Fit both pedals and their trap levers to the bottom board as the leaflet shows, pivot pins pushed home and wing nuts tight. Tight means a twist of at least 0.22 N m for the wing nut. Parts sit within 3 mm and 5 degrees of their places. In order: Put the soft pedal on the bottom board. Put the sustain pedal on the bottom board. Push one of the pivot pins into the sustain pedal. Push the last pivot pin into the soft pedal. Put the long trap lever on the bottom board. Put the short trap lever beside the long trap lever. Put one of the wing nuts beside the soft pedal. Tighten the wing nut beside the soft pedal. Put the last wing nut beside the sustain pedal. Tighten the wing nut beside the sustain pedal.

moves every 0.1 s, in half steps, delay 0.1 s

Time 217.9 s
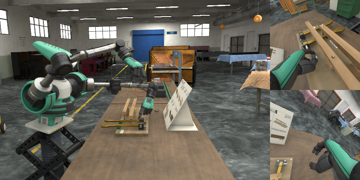C510 R503546586499600501585502447031t515524625i524569625m507570625r490540566l478539560e405519566 L510619666467592521513482597000t533422594i529390621m506460564r490462559l478462554e460572722

L512498511499494496500
L511498509498494497500
L510498508
L507500507499498498500
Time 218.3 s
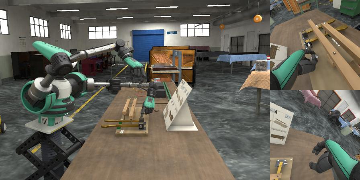C510 R503546587499600501585502447031t515524625i524569625m507570625r490540566l478539560e405518566 L513619668470594518508483598000t533422594i529390621m506460564r490462559l478462554e460572723

hold
hold
L500498500
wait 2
L496500498502500499500
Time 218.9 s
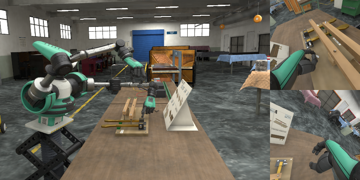C510 R503546586499600501585502447031t515524625i524569625m507570625r490540566l478539560e405518566 L514619669470594518507484598000t533422594i529390621m506460564r490462559l478462554e460572723

L493500497500500497500
L491500497498500494500
L487498499497500492500
L484500501497500492500
